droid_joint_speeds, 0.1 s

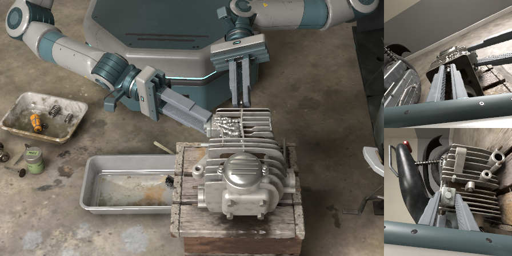R joints 42 16 -58 87 67 -16 74, 704 157 417, 48 87 -10, -18 -2 -98, 34. L joints 28 43 -56 127 -28 -73 57, 654 232 435, 98 7 -18, 1 -96 -30, 13. Torso joints 206. Camera 1623 243 1313, -71 -9 -70, -9 100 -3

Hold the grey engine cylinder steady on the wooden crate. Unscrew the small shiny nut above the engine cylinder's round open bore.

[0.00, 0.00, 0.01, 0.01, -0.01, -0.01, 0.01, 0.82, -0.43, -0.34, 0.66, 0.01, 0.07, 0.23, 1.53, 1.00, -0.003]
